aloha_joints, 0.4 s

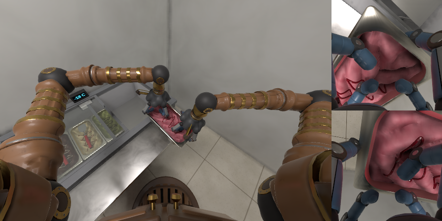R joints 54 85 -98 145 73 -82 76, 446 -131 947, 13 13 -98, 95 26 16, 69, tips 0 -54 183, 35 0 132, 0 34 132, -34 0 132. L joints 30 89 -91 119 82 -96 -52, 574 47 986, 11 12 -99, 77 62 16, 67, tips 0 52 183, 34 0 132, 0 -34 132, -34 0 132. Torso joints 306. Head -1 51. Camera 114 -4 1545, 63 -1 -78, -2 -100 0
[0.517, 1.548, -1.593, 2.071, 1.427, -1.682, -0.916, 0.34, 0.000, 0.052, 0.183, 0.034, 0.000, 0.132, 0.000, -0.034, 0.132, -0.034, 0.000, 0.132, 0.950, 1.487, -1.717, 2.535, 1.268, -1.433, 1.325, 0.35, 0.000, -0.054, 0.183, 0.035, 0.000, 0.132, 0.000, 0.034, 0.132, -0.034, 0.000, 0.132, 0.306, -0.020, 0.885]

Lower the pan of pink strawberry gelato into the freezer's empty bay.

[0.497, 1.562, -1.583, 2.087, 1.439, -1.694, -0.899, 0.28, 0.000, 0.025, 0.175, 0.034, 0.000, 0.132, 0.000, -0.034, 0.132, -0.034, 0.000, 0.132, 0.923, 1.497, -1.679, 2.510, 1.314, -1.449, 1.362, 0.29, 0.000, -0.026, 0.175, 0.035, 0.000, 0.132, 0.000, 0.034, 0.132, -0.035, 0.000, 0.132, 0.307, -0.020, 0.885]
